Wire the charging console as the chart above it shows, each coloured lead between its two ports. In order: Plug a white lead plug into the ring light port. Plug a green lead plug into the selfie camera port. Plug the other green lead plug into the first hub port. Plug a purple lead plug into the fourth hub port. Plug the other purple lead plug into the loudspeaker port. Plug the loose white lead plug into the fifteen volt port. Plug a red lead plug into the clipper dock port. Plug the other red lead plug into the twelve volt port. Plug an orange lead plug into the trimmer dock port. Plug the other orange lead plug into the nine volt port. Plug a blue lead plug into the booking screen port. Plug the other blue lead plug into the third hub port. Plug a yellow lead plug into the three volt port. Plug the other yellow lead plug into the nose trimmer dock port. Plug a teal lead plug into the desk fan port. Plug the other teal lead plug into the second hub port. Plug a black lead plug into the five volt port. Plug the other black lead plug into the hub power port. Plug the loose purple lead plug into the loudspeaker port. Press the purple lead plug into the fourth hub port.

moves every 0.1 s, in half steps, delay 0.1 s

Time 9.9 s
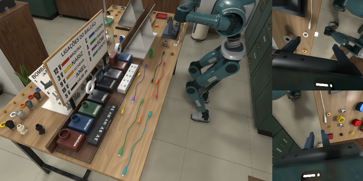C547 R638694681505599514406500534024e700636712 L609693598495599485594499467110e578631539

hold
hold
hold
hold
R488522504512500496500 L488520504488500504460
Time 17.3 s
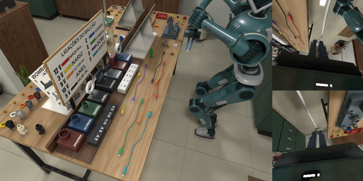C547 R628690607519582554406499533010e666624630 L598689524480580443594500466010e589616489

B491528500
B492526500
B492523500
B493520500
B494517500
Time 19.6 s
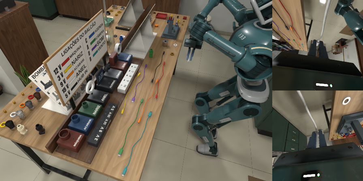C547 R622690577519582554406499533010e661624600 L592689495479580443594500466010e584616459

B508528500
B509530500
B510532500
B511534500
B511536500
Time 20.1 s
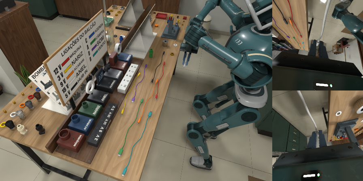C547 R613690564519582554406499533010e651624587 L583689482479580443594500466010e574616446

B512537500
B512537500
B512538501
B512539501
B512539500
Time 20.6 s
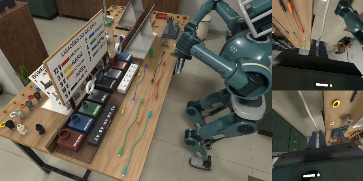C547 R600690547519582554406499533010e638624570 L570689465480580443594500466010e561616429

B513539500
B513539500
B512538500
B511537500
B511536500
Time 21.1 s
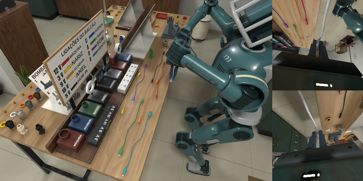C547 R586690529519582554406500533010e625624553 L556689447480580443594500466011e548616411

B511535500
B511533500
B510530500
B509528500
B508526500
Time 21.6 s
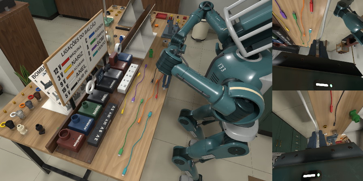C547 R574690514519582554406500533010e613624537 L545689431480580443594500466011e536616396

B507524500
B506521500
B505517500
B505514500
B504511500
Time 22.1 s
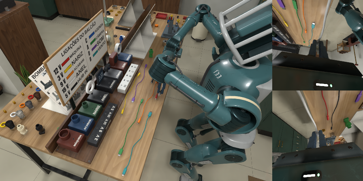C547 R567690503519582554406499533010e605624527 L537689421480580443594500466011e529616386

B503508500
B501505500
hold
hold
hold
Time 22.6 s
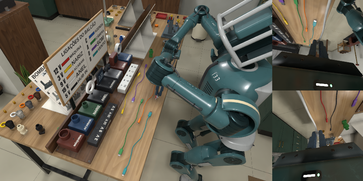C547 R564690500519582554406499533010e603624523 L535689418480580443594500466011e526616382

hold
hold
R470498482492508510500 L482498488512492504500
R442494464486516522500 L466496478524486506500
R430492457484520526500 L458494474530482508500
